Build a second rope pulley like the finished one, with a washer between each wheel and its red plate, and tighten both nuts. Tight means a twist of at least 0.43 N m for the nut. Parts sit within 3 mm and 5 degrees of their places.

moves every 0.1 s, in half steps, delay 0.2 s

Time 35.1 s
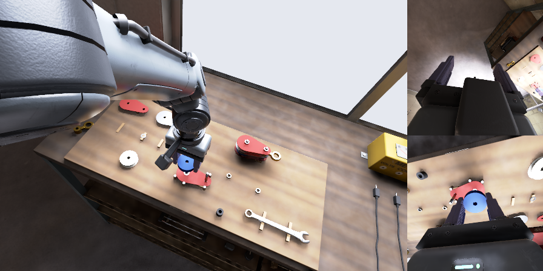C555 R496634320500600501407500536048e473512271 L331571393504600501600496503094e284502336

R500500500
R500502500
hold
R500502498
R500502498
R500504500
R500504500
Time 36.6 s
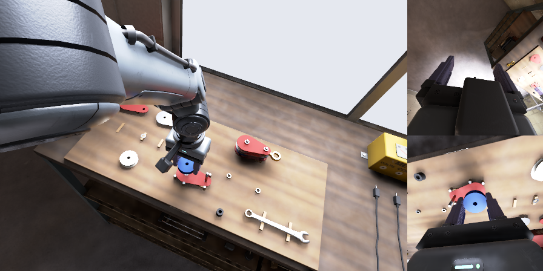C555 R496637319500600501407499536048e474514272 L331571393504600501600496503094e284502336

R500510502
R500510500
R500512500
R500512500
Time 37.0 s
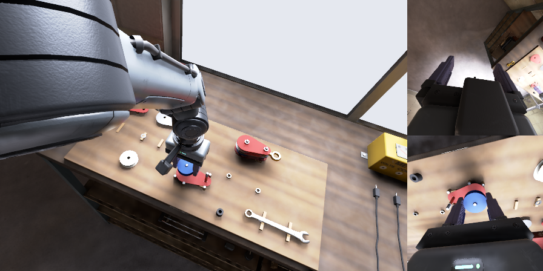C555 R496640320500600501407500536048e475516272 L331571393503600501600496503094e284502336

R500510500
R500510498
R500512498
R500512500
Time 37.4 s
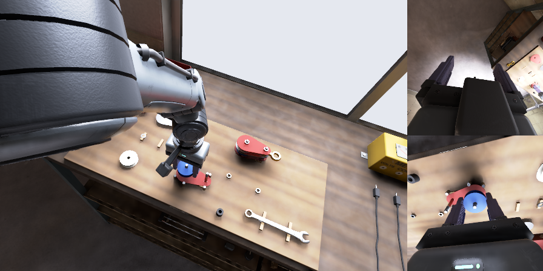C555 R496642320500600502407499536048e476517273 L331571393504600501600496503094e284502336

R500510500
R500510500
R500512500
R498510500
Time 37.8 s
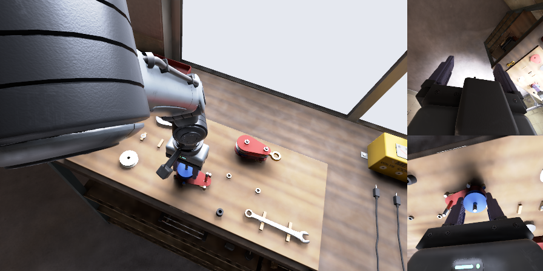C555 R496645320500600501407500536048e477519274 L331571393504600501600496503094e284502336

R498508500
R500506500
R500506500
hold
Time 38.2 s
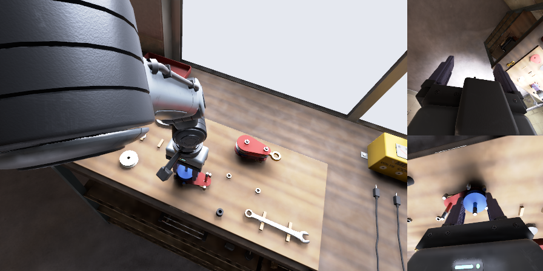C555 R496647319500600501407500536048e477521274 L331571393504600501600496503094e284502336

R500504500
hold
R500500500
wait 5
R500500500500500500514
R500500500500500500509
hold
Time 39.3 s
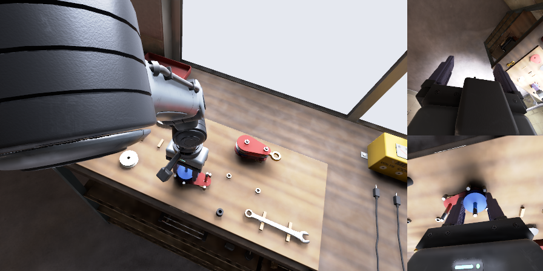C555 R496647319500600501407500536048e477521274 L331571393504600501600496503094e284502336

hold
hold
hold
hold
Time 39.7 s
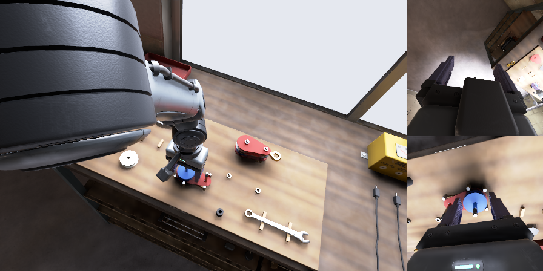C555 R496647319500600501407500536058e477521274 L331571393504600501600496503094e284502336

hold
R500488500
R500476500
R501466502
R502458500
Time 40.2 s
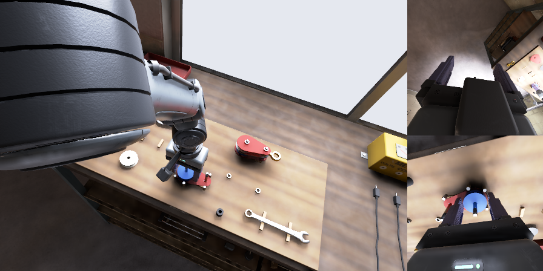C555 R496645319500600502407500536057e476519273 L331571393503600501600496503094e284502336

R500452500
R502448499
R511450488
R520458476498500500492
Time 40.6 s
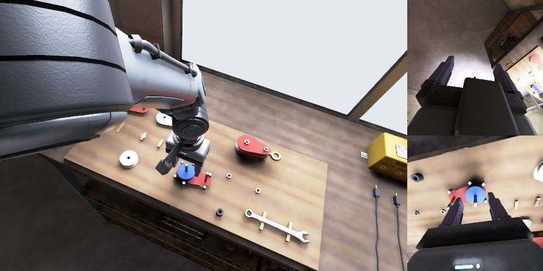C555 R496637320500600502407500536057e474514271 L331571393504600501600496503094e284502336

R532476463
R543494453
R548502448
R548502448500500500492
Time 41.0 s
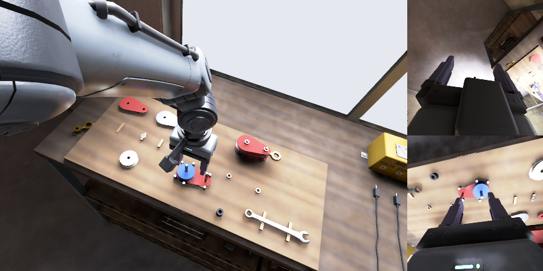C555 R502629313500600501407500536051e470508267 L331571393504600501600496503094e284502336

R546502450
R546502450500500500492
R543504451
R540510455
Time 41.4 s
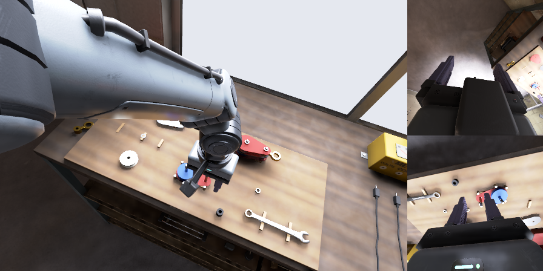C555 R512629302500600501407500536034e470508264 L331571393504600501600496503094e284502336

R529526466
R518540480
R506544491
R500542498
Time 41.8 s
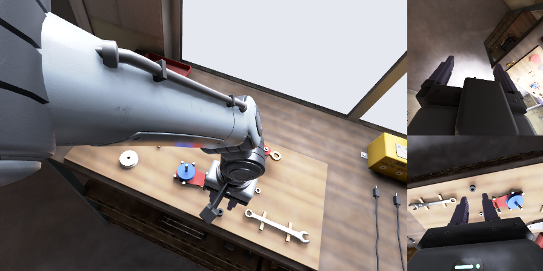C555 R519633293500600501407499536033e472512264 L331571393504600501600496503094e284502336

R500536500
R500528500
R500516500
hold
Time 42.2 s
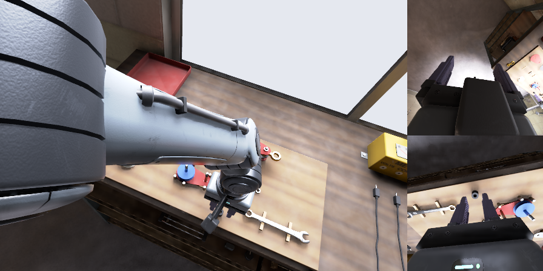C555 R520641292500600501407500536033e475516265 L331571393504600501600496503094e284502336

hold
hold
R500506500
R500512500
R500518500
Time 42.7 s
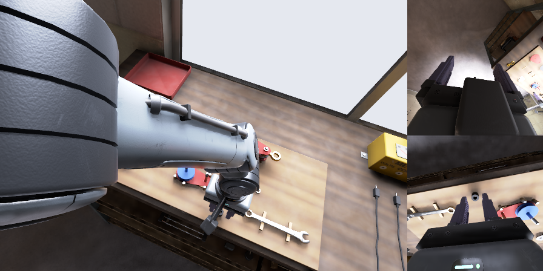C555 R520643292500600501407500536033e475517265 L331571393504600501600496503094e284502336

R500520500
R500520500502500500500
R500516500
hold
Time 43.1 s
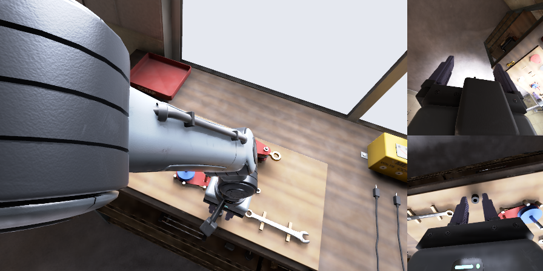C555 R520647292500600501407500536033e477520266 L331571393504600501600496503094e284502336

hold
R502500500500500500493
hold
hold
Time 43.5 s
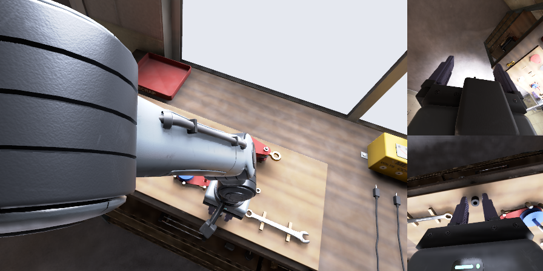C555 R520649292500600502407499536033e477521266 L331571393504600501600496503094e284502336

hold
hold
R500500500500500500493
hold
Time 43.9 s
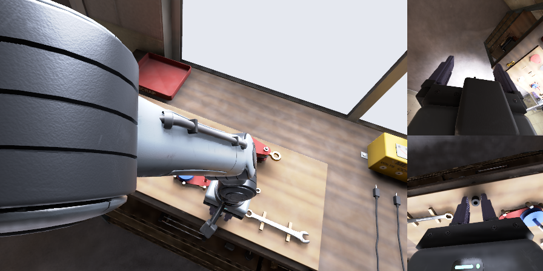C555 R520649292500600501407499536026e477521266 L331571393504600501600496503094e284502336

R500500500500500500493
hold
hold
hold
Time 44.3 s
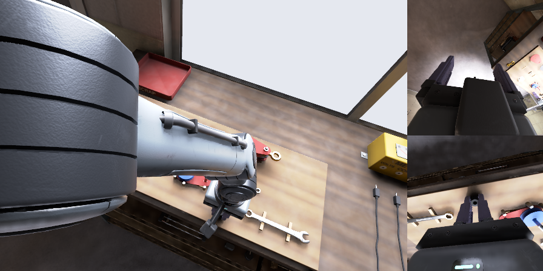C555 R520649292500600501407499536017e477521266 L331571393504600501600496503094e284502336

R500500500500500500493
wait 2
R500490500
R498480500
R498472500
R498468500
R500460500
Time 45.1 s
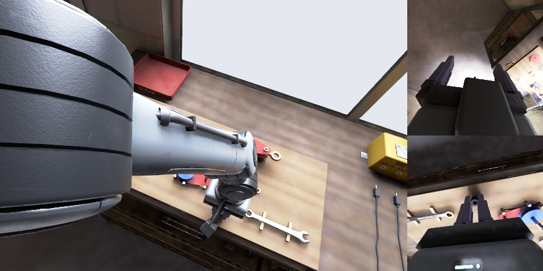C555 R519646292500600502407499536017e476518265 L331571393504600501600496503094e284502336

R500456500e484468498
R500454500
R500452502
R495452511
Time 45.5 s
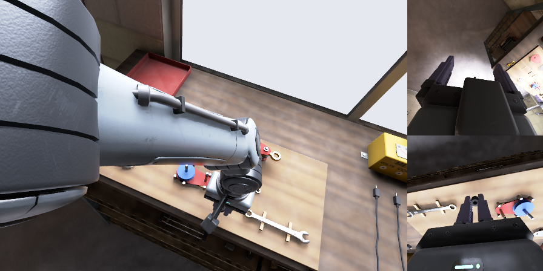C555 R519637292500600501407500536017e472512264 L331571393504600501600496503094e284502336

R490456522
R485470535
R481482543
R478492546
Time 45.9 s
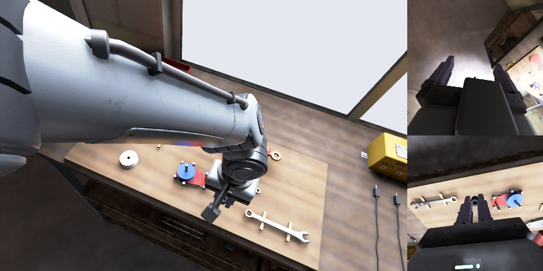C555 R518627296500600502407499536017e469507264 L331571393503600501600496503094e284502336

R478496546
R480498545
R481498543
R482500537
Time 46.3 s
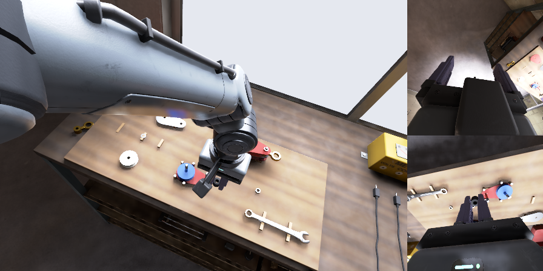C555 R514625306500600501407499536017e470507267 L331571393503600501600497503094e284502336

R486504531
R491512520
R495516511
hold
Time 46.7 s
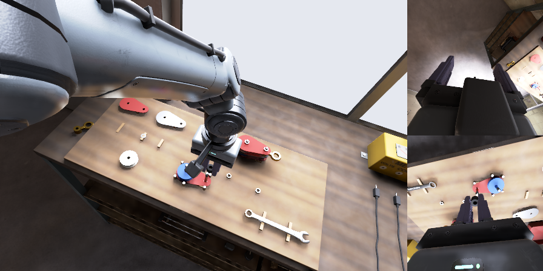C555 R510626314500600501407499536017e471509269 L331571393503600501600497503094e284502336

R500504500500500498500
hold
hold
hold
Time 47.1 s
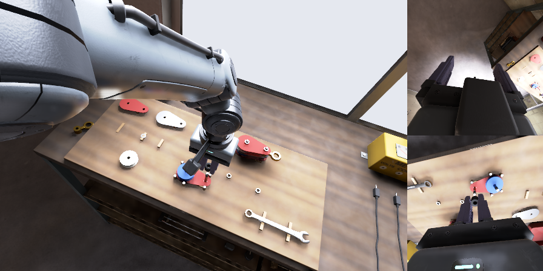C555 R510628314500600501407500536017e472510270 L331571393503600501600496503094e284502336

R500502500
R500506498
R500510498
R500512500
R502512500
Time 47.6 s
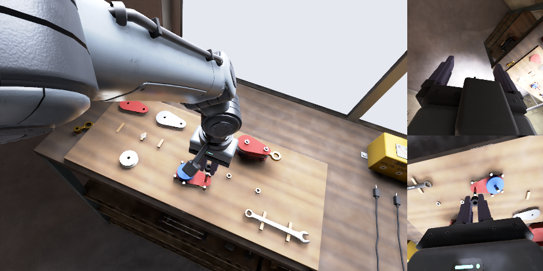C555 R510629314501600501407500536017e472510270 L331571393504600501600496503094e284502336

R500512500
R500512500
R500512500
R500510500
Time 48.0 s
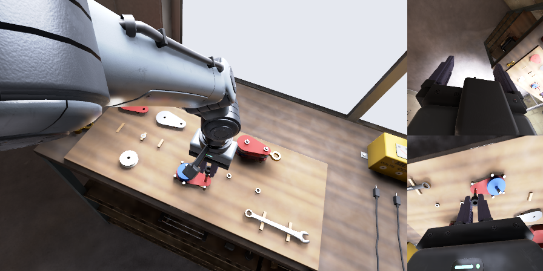C555 R510632314500600502407500536017e473512270 L331571393504600501600496503094e284502336

R500508500
R500506500
R500504500
R502504500
